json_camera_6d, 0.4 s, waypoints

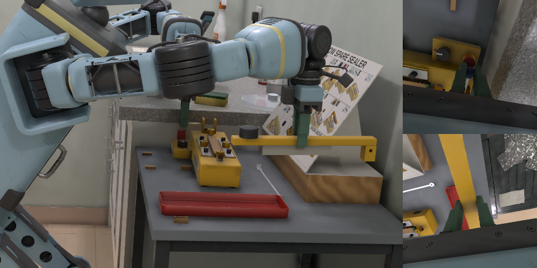R 207 11 1413, -5 96 26, 14 27 -95, 25. L -50 -34 1883, -9 96 25, -10 -26 96, 14. Base. Camera 536, 9 -96 -25
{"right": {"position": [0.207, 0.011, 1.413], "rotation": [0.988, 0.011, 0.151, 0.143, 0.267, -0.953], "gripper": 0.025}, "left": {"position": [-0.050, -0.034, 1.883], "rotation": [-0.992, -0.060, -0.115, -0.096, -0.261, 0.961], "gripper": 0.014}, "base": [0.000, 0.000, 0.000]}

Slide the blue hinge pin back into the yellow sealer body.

{"right": {"position": [0.240, 0.098, 1.412], "rotation": [0.988, 0.005, 0.152, 0.145, 0.261, -0.954], "gripper": 0.000}, "left": {"position": [-0.050, -0.034, 1.883], "rotation": [-0.992, -0.059, -0.115, -0.096, -0.260, 0.961], "gripper": 0.000}, "base": [0.000, 0.000, 0.000]}
